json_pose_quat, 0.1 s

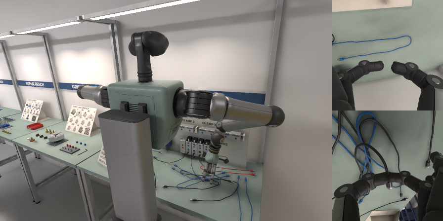R 318 -208 83, -21 18 -96, -95 -28 15, 0, tips 0 -7 128, 23 77 145, 0 5 130, -23 78 145. L 457 500 203, 6 -3 -100, 34 94 0, 11, tips 0 15 129, 23 -101 130, 0 -14 131, -23 -101 130. Base. Camera -594 -458 793, 83 47 -31, 48 -88 -5
{"right": {"position": [0.318, -0.208, 0.083], "rotation": [0.008, -0.787, 0.601, 0.137], "gripper": 0.000, "thumb": [0.000, -0.007, 0.128], "index": [0.023, 0.077, 0.145], "middle": [0.000, 0.005, 0.130], "ring": [-0.023, 0.078, 0.145]}, "left": {"position": [0.457, 0.500, 0.203], "rotation": [0.034, 0.173, 0.984, -0.007], "gripper": 0.011, "thumb": [0.000, 0.015, 0.129], "index": [0.023, -0.101, 0.130], "middle": [0.000, -0.014, 0.131], "ring": [-0.023, -0.101, 0.130]}, "base": [0.000, 0.000, 0.000]}

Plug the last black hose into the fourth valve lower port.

{"right": {"position": [0.335, -0.200, 0.084], "rotation": [0.016, -0.737, 0.661, 0.140], "thumb": [0.000, -0.003, 0.125], "index": [0.023, 0.078, 0.145], "middle": [0.000, -0.004, 0.125]}, "left": {"position": [0.457, 0.501, 0.203], "thumb": [0.000, 0.016, 0.129], "index": [0.023, -0.103, 0.129], "ring": [-0.023, -0.103, 0.129]}}
